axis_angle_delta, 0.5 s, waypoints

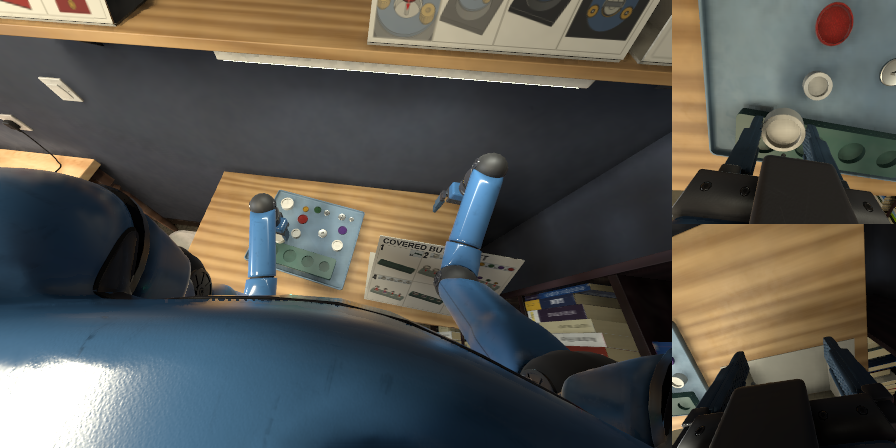R 575 -277 211, 0 0 -100, 0 -100 0, 94. L 385 320 86, 0 1 -100, -5 -100 -1, 51. Base. Camera 91 15 892, 44 11 -89, 25 -97 0

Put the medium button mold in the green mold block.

right position: 0.0 0.0 0.0
left position: -4.9 -4.7 -1.6; rotation: -0.98 0.16 0.09 0.2; gripper: 4.3
base: 0.0 0.0 0.0
